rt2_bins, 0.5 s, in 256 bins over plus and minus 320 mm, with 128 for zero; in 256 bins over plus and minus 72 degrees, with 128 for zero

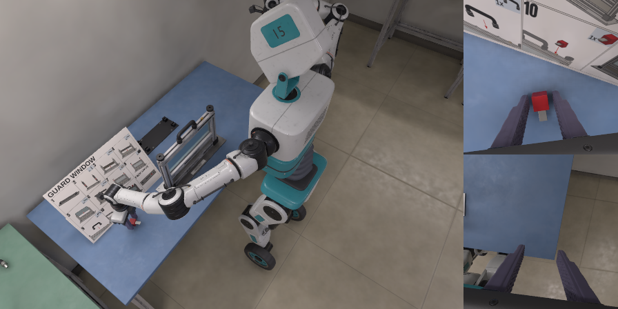R 361 -360 1103, 0 0 -100, 0 -100 0, 58. L 432 590 778, 0 0 -100, 44 -90 0, 42. Base. Camera -267 805 2116, 34 -46 -82, -82 -58 -1

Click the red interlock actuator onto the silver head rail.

0 128 128 128 128 128 128 140 128 128 135 128 128 128 254 128 128 128
